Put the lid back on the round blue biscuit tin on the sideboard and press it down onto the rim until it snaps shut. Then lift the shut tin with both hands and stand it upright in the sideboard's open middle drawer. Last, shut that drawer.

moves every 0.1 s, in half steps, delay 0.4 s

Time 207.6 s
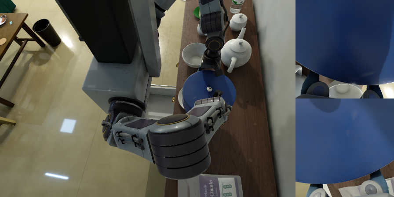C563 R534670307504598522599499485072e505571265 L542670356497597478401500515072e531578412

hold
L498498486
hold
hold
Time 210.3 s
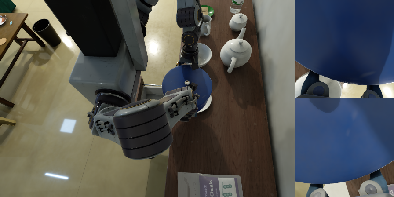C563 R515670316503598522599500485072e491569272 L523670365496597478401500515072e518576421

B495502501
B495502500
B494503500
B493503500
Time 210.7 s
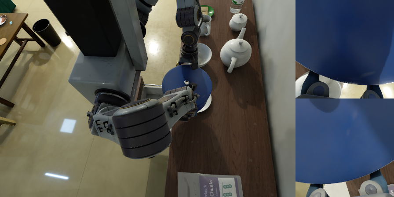C563 R515670316503598522599500485072e490569272 L523670365496597478401500515072e517576422

B491503500
B491503500
B491504500
B491504500
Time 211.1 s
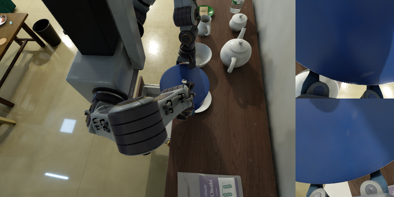C563 R513670317503598522599500485072e488569273 L520670366496597478401500515072e515576423

B490504500
B490504501
B490504501
B491504500
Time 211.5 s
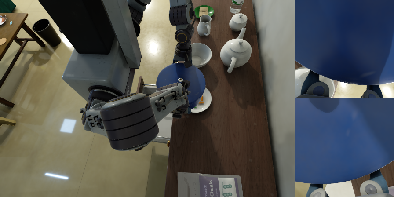C563 R509670319503598522599500485072e484569275 L517670368496597478401500515072e511576425

B491504500
B491504500
B492503500
B493503500
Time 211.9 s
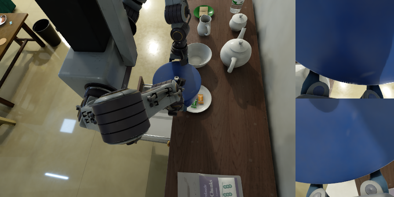C563 R505670322503598522599500485072e481569278 L513670371496597478401500515072e507576427

L500496484 B494502500
B495502500
B496502500
B497502500
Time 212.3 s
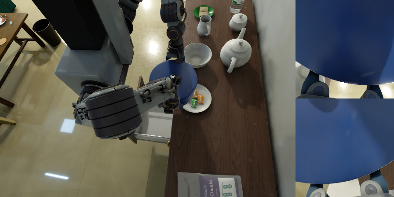C563 R502670324503598522599500485072e477569280 L509670373496597478401500515072e504576430

B498501500
hold
B499500500
B498500500
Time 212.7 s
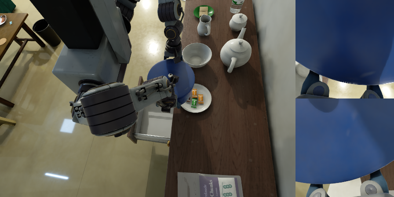C563 R500670325503598522599500485072e475569281 L507670374496597478401500515072e502576431

B496501500
B495502501
B494503501
B493503500
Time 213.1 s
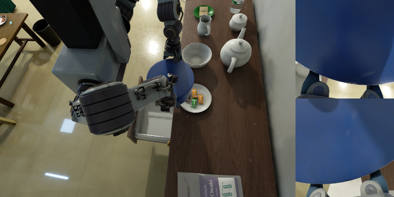C563 R499670326503598522599500485072e474569282 L507670374496597478401500515072e501576431

B492503500
B491504500
B491504500
B491504500
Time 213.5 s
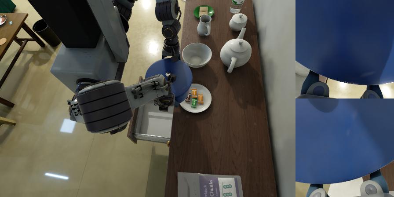C563 R497670327503598522599500486072e473569283 L505670376496597478401500515072e499576432

B491504500
B491504500
B491503500
B492503501
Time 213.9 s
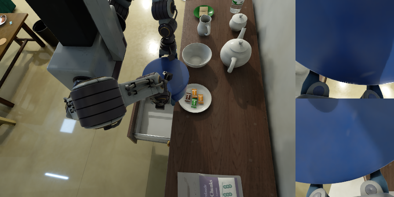C563 R494670329503598522599500485072e469569285 L501670378496597478401500515072e496576434

B493503501
B494503500
B495502500
B497501500
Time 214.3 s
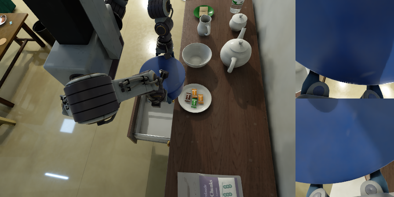C563 R490670331503598522599500486072e466569287 L498670380496597478401500515072e492576437

B498500500
hold
B499501500
B497502500
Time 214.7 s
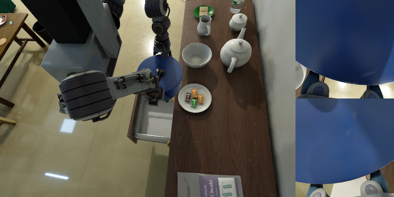C563 R488670333503598522599500486072e463569289 L495670382496597478401500515072e489576438

B496502500
B495502500
B493502500
B492503500
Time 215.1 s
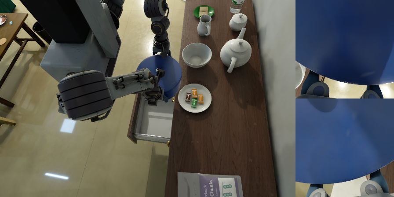C563 R487670333503598522599500486072e463569289 L494670382496597478401500515072e489576439

B491504500
B491504500
B491504501
B491504501
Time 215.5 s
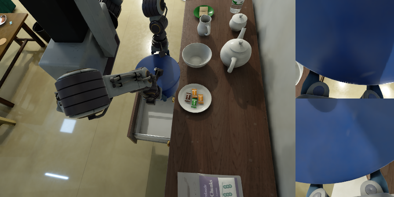C563 R485670334503598522599500486072e460569290 L493670383496597478401500515072e487576440

B491504500
B491503500
B491503500
B492503500
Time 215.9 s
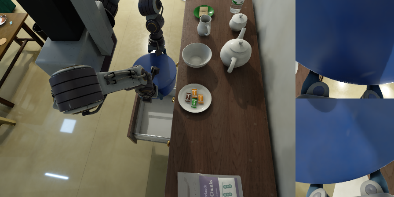C563 R481670336503598522599500486072e457569292 L489670385496597478401500515072e483576442

B494503500
B495502500
B496501500
hold
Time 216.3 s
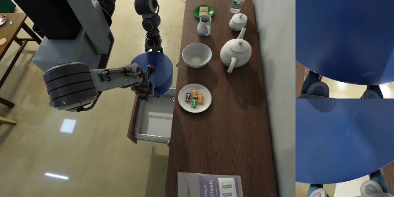C563 R478670339503598522599500486072e453569295 L485670387496597478401500515072e479576444

hold
B499501500
B497502500
R502498516 B495502500
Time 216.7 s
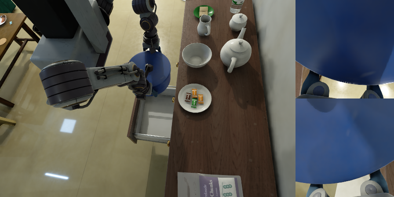C563 R476670340503598522599500486072e451569296 L483670389496597478401500515072e477576445

B493503500
B492503501
B491504501
B491504500
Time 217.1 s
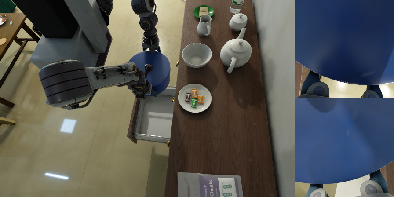C563 R475670340503598522599500486072e450569296 L482670389496597478401500515072e476576446

B491504500
B492503500
B494502500
B496501500
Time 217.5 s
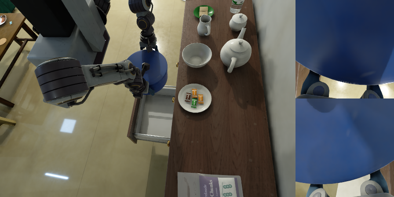C563 R473670342503598522599500486072e448569298 L480670391496597478401500514072e473576448

hold
hold
hold
hold
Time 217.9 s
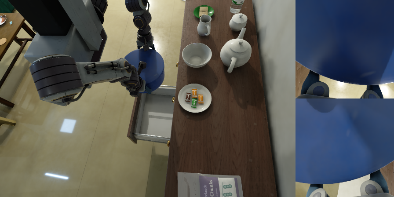C563 R469670344503598522599500486072e444569300 L476670393496597478401500514072e470576450

hold
hold
R504502515 L498502486
R504512515e502518498 L498512486e503516496
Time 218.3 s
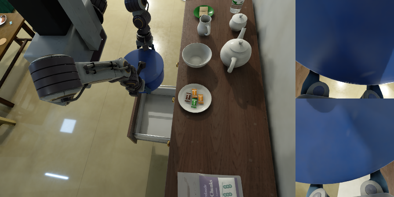C563 R468670344503598522599500486072e444569300 L476670393496597478401500514072e470576450

R504526515e502532498 L498526486e503532496
R502540514e502546500 L498542486e503546496
R502554514e508554503 L498554486e507554493
R504558515e510558503 L500558486e507556493
R504558515e508558503 L500556486e507558493
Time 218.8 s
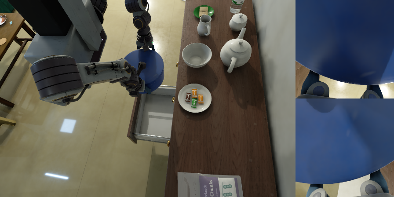C563 R468671344503598522599500486072e444570300 L476671393496597478401500514072e470577450

R504554515e504556503 L500552486e505556495
R502552514e502554502 L498552486e503556496
R502550514e502554502 L498550486e503556496
R504548515e500552500 L498548486e501552496
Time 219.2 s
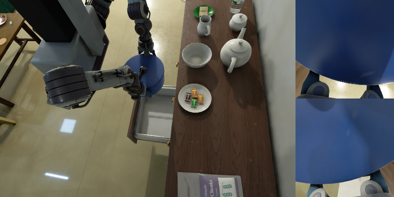C563 R468679344503598522599500486072e445578300 L475679393496597478401500514072e470585449

R504548515e500552500 L498548486e501552496
R504548515e500554500 L500548486e501552496
R504550515e502554500 L498550486e503556496
R504548515e500554500 L498548486e503554496
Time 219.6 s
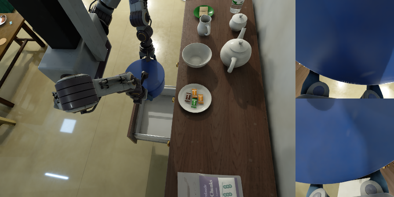C563 R468690344503598522599500486072e446588300 L475690393496597478401500515072e471595449

R504548515e500552502 L498548486e501554496
R504548515e500552502 L498548486e501554496
R502548514e500552502 L498548486e501554496
R504542515e496550499 L500542486e498550500
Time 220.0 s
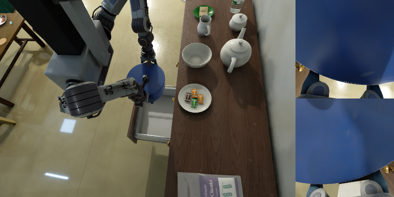C563 R468699344503598522599500486072e446596300 L475699393496597478401500514072e471603449

R504530515e490540499 L500530486e494540501
Le494524499
hold
hold
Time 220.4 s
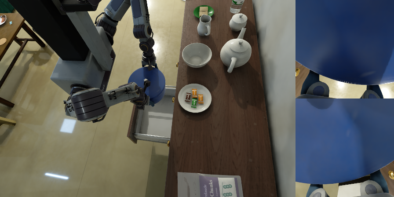C563 R468707344503598522599500486072e445605300 L475707393496597478401500514072e471612449

hold
hold
R502516514 L498516484
R504536513 L498536484
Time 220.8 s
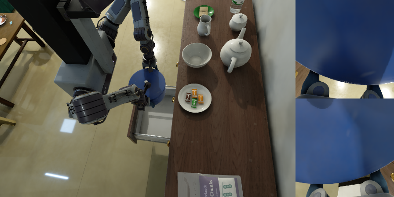C563 R468710344503598522599500486072e444610300 L475710393496597478401500514072e469617450

R504562513 L501562482
R506582513 L503582482
R506600513504502499500 L503600482
R504610513 L503612480
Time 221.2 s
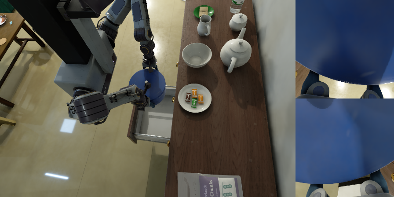C563 R468712344503598522599500486072e444610300 L475712393496597478401500514072e470617450

R504616513 L503618480496500499500
R505618511 L503618480
R507618511 L503618480
R508616513 L507616481
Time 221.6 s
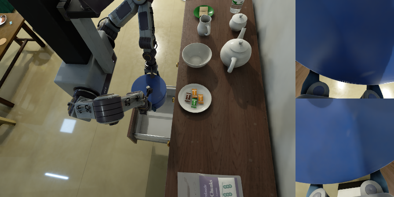C563 R469726344503598522599500486072e454619302 L476726393496597478401499515072e477625445

R512614514 L509614481494500499500
R516610512 L513610480
R518608513 L515608480
R520606513 L515606480
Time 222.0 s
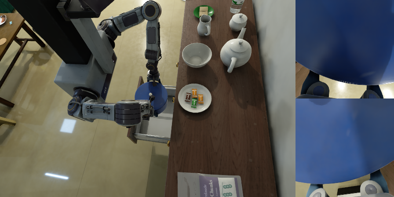C563 R470747343503598522599501485072e466636305 L477747392496597478401499515072e486641438

R516604514 L513602482
R512600516 L509598481
R508596517 L505594482
R506594517 L503592482
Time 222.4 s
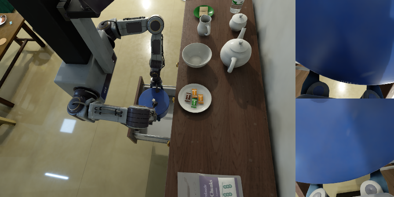C563 R472766343503598522599501485072e471653307 L479766391496597478401499516072e489658433

R504592517 L501592482
R504590517 L499590482
R502586516 L496586483
R501580518 L496578483
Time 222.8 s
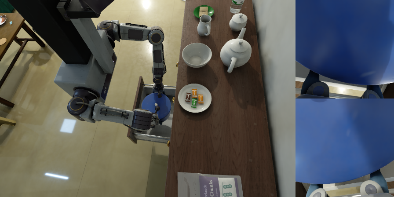C563 R474783342503598522599500485072e471670310 L481783391496597478401499516072e487673430

R502564516 L497562481
R501544518 L499544482
R502524516 L499524482
hold
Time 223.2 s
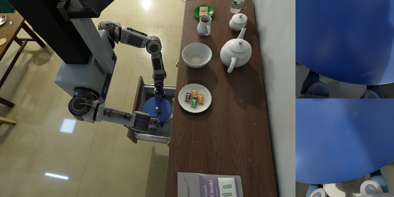C563 R474799342503598522599500485072e467685313 L481799391496597478401499516072e482687426

hold
hold
hold
R504500517 L499500482
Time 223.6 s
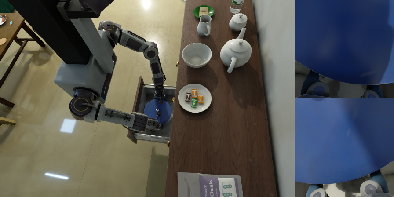C563 R474807342503598522599500485072e463694316 L481807391496597478401499516072e477696424

R504504517 L499504482
R503508519 L498510484
R501510518 L498512484
R501512518 L498512484
R502512516 L499510482
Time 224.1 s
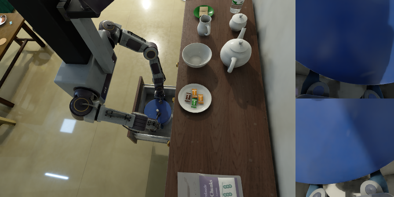C563 R474807342503598522599500485072e462695316 L481807391496597478401500516072e477696424

R502500500500500500500 L502500500500500500500
hold
hold
hold
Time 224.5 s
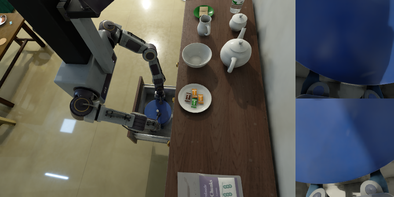C563 R474809342504598522599500485072e461697316 L481809391496597478401500515072e475698423

hold
hold
R500498498 L502498500
R499492492498500500500 L503492508
R498482484 L502482514502500500500
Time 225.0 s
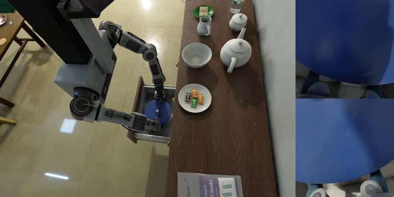C563 R474809342503598521599500485072e461697317 L481809391496597478401500516072e475698423

R498456484494500501500 L502458516506500499500
R499434490492500501500 L501438510508500499500
R501442496e524448473 L501446504
R500466498496500501500e503482462 L502468500
Re485510451 L498488502502500500500
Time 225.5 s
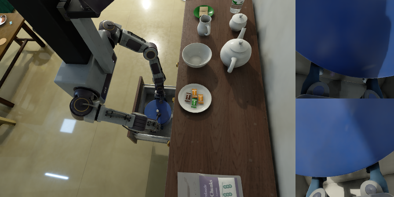C563 R474807341504598521599500485072e462695316 L482807393496598478401500516072e476697424

Re475524450
Re471530451
R500484498498500502460e480514457 L502484502502500500500
R498444498494500501460 L499446504506500499500
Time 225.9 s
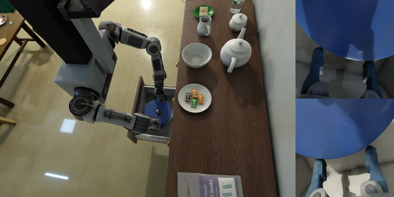C563 R474799340504598517599499485072e466687311 L482800393497598481401500516072e481689426

R492404501490500503460 L493408507510500499500
R484376502486500502460 L484380512512500498500
R475364503483500504460 L477370517514500498500
R465362501481500503460 L473366522516500498500
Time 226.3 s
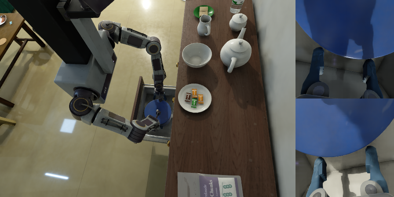C563 R473797340502599517599500485072e462691303 L482798394497598482401500515072e482688426

R453370503481500503460 L468366524516500498500
R429388502484502500465 L471368522516500500500
R403416502488502498500 L473378522514500500500
R378450503493500495500 L477402519512500500500
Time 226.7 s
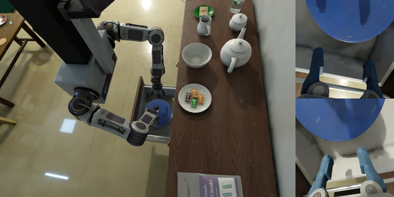C563 R471780340502599510599500485045e465679298 L480781395499599488401501515072e487672428

R363478501495500493500e513526550 L482430514510500499500
R354494501495500493500e516554583 L489460508
R357506500495500491500e511580623
R366526501495500489500e490616644
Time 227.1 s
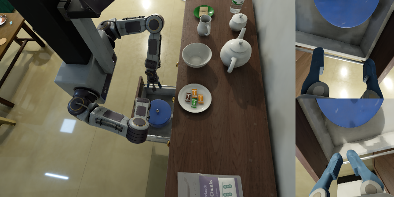C563 R459759341503600501599497484004e468666298 L475757399500600496401500515072e488653429

R390552505498500486500e469624649
R432586507500500484500e455608603
R471604504500500484500e458582542
R500600498498500486500e466558495
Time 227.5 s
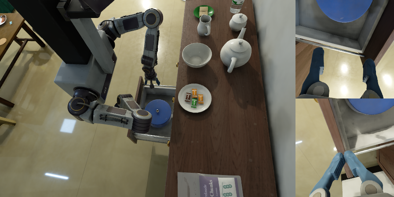C563 R435758340508600498598492485000e470673309 L473750401500600500401500515072e487645429

R511574493498500488500e478538483
R509544493
hold
hold
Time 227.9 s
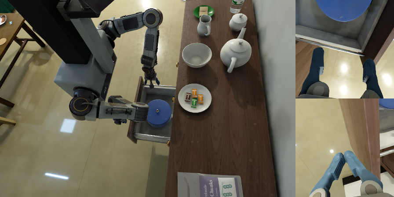C563 R424772342516599498597484485000e464691327 L473750401500600500401500515072e487644429

R500500500
hold
hold
R512500498499500492500
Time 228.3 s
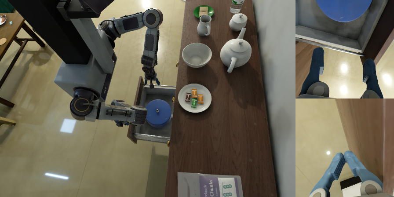C563 R425780341521598497597479485000e461696325 L473750401500600500401500515072e487644429

R529500496496500483500
R543498494497500477500
R551498493497500477500
R564498491497500477500
R583500486495500477500
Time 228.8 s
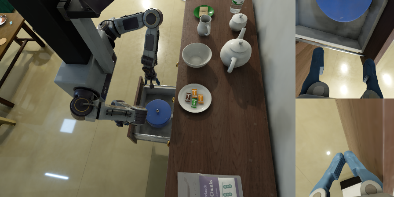C563 R426780341522598497596478485000e461696325 L473750401500600500401500515072e487644429

R612498482495500477500
R634498479495500477500
R645496476495500477500e541420510
R647494477497500475500e534424515
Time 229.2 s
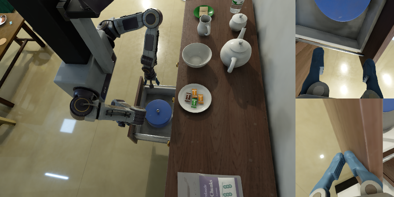C563 R432780340532594495593467485000e460698325 L472750401500600500401500515072e487644429

R647492475497500475500
R649492475497500475500e519448495
R649492475495500475500e514460488
R649492475496500473500e509472495
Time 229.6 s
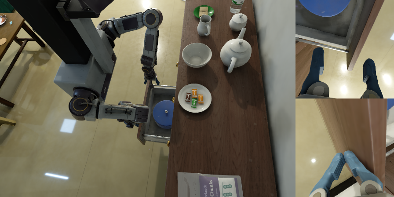C563 R449780337543590493589456486000e466689325 L472750401500600500401500515072e487644429

R645492476495500475500
R637492477497500477500
R618492480497500479500
R599492484499500482500
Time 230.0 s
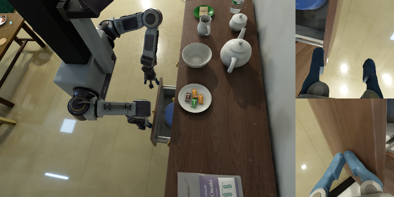C563 R471780334554584492583445487000e470679326 L472750401500600500401500515072e487644429

R574492488498500486500
R554494492
R535494495499500494500
R525494495
